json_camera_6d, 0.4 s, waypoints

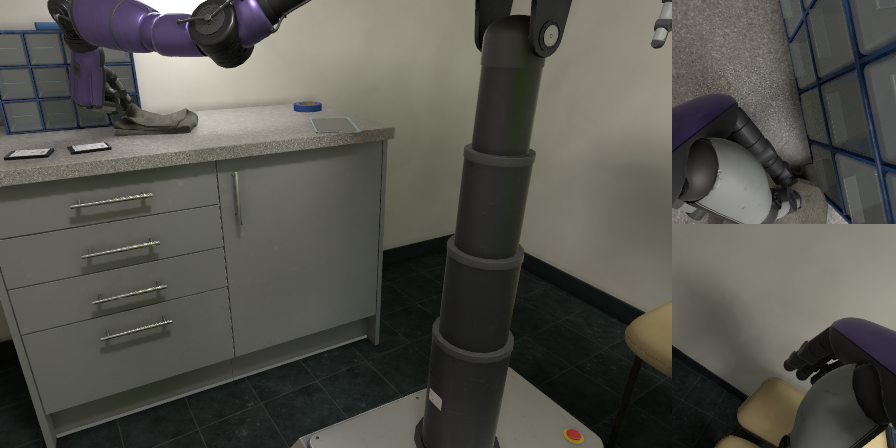R 846 -452 1158, 0 92 39, 89 -18 43, 168, tips 26 -19 216, 37 182 218, 7 183 219, -22 184 213, -49 181 180. L -681 -390 1522, 35 18 92, 54 -84 -4, 0, tips 25 -71 217, 30 -95 221, 12 -79 110, -18 -75 98, -39 -73 89. Camera 1231, 0 -92 -39
{"right": {"position": [0.846, -0.452, 1.158], "rotation": [-0.461, -0.346, 0.817, 0.887, -0.177, 0.425], "gripper": 0.168, "thumb": [0.026, -0.019, 0.216], "index": [0.037, 0.182, 0.218], "middle": [0.007, 0.183, 0.219], "ring": [-0.022, 0.184, 0.213], "little": [-0.049, 0.181, 0.180]}, "left": {"position": [-0.681, -0.390, 1.522], "rotation": [-0.766, -0.515, 0.386, 0.543, -0.839, -0.042], "gripper": 0.000, "thumb": [0.025, -0.071, 0.217], "index": [0.030, -0.095, 0.221], "middle": [0.012, -0.079, 0.110], "ring": [-0.018, -0.075, 0.098], "little": [-0.039, -0.073, 0.089]}}

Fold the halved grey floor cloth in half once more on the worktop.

{"right": {"position": [0.846, -0.452, 1.158], "rotation": [-0.461, -0.346, 0.817, 0.887, -0.178, 0.425], "gripper": 0.168, "thumb": [0.026, -0.018, 0.216], "index": [0.037, 0.182, 0.218], "middle": [0.007, 0.183, 0.219], "ring": [-0.022, 0.184, 0.213], "little": [-0.049, 0.181, 0.180]}, "left": {"position": [-0.680, -0.374, 1.524], "rotation": [-0.782, -0.484, 0.392, 0.508, -0.860, -0.047], "gripper": 0.001, "thumb": [0.030, -0.105, 0.203], "index": [0.036, -0.054, 0.204], "middle": [0.012, -0.078, 0.110], "ring": [-0.017, -0.075, 0.098], "little": [-0.038, -0.073, 0.089]}}
